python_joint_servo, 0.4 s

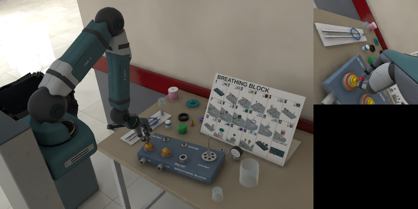R joints 0 54 138 -52 -23, 436 3 110, 7 -23 -97, 95 31 0, 2, tips 15 34 124, 16 58 126, 6 44 68. Torso joints 840. Base. Camera -282 -839 996, 58 61 -54, 66 -74 -12
arm.servo_j([-0.004, 0.951, 2.410, -0.903, -0.393])
arm.gripper.move(0.002)
arm.move_thumb(0.015, 0.034, 0.124)
arm.move_index(0.016, 0.058, 0.126)
arm.move_middle(0.006, 0.044, 0.068)
torso.move(0.840)
base.move(0.000, 0.000, 0.000)

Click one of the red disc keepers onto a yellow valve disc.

arm.servo_j([-0.008, 0.956, 2.404, -0.902, -0.390])
arm.gripper.move(0.000)
arm.move_thumb(0.015, 0.038, 0.123)
arm.move_index(0.016, 0.054, 0.124)
arm.move_middle(0.006, 0.044, 0.069)
